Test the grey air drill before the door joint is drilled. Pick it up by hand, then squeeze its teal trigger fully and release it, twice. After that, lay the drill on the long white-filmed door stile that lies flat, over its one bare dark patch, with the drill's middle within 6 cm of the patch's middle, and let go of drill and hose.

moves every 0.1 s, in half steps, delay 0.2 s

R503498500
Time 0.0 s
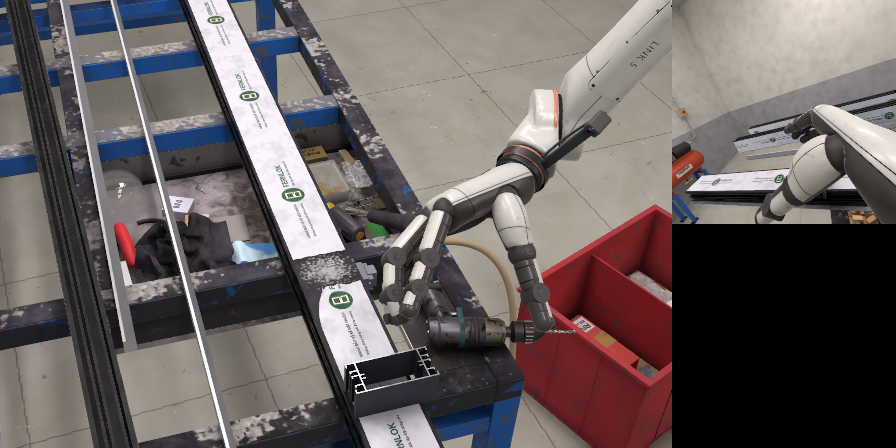C540 R538681434499549413404475487137t521485675i530648677m506649678r482650673l460647646e626578479

hold
Ri501500500m501500500r500485502l500497502
Ri503500500m502500500r501441491l502469509
Ri503500500m503500500r502416458l509424494
Rr503430425l510414454
Rr502469440l506446436
Rr501494471l501487452
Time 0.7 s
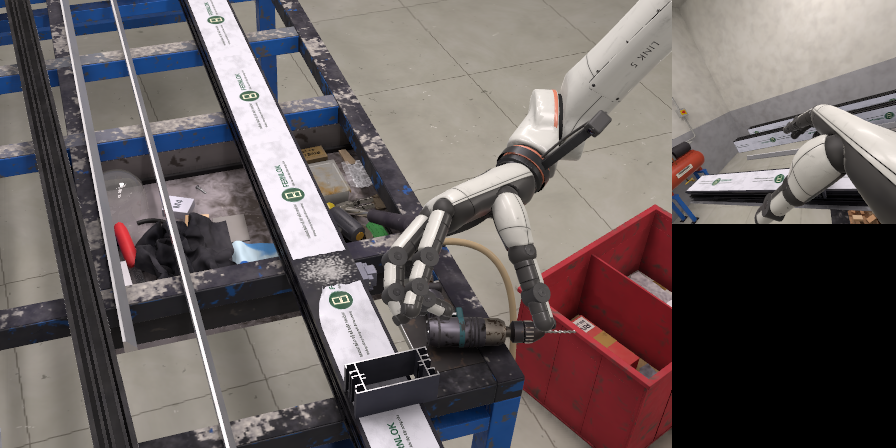C540 R538681434499549413404475487137t521485675i533648677m508649678r484572646l466587650e626578479

Ri501500500r501500495l500501479
Ri501498501r501500493l501501492
R501498506503500500500t500506501i500491501m500494500l501500495
R501498516507502500500t500511502i500486501m500488500
R501494528516502499500t500512501i500488500m500488500
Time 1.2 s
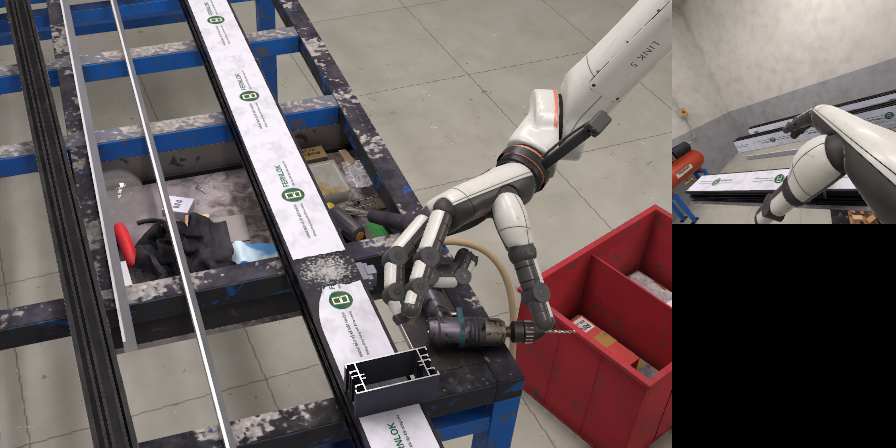C540 R538681434499549413404475487137t521484675i534647677m509649678r486557597l470555586e626578479

R501490541523502500500t500513500i500490499m500488500
R501488551528504499500t500510500i500489500m500488500
R499486557532504497500t500511500i500488500m500488500
R500484560534504498500t500512500i500487500m500488500
R500482560534504498500t500510500i500488500m500488500
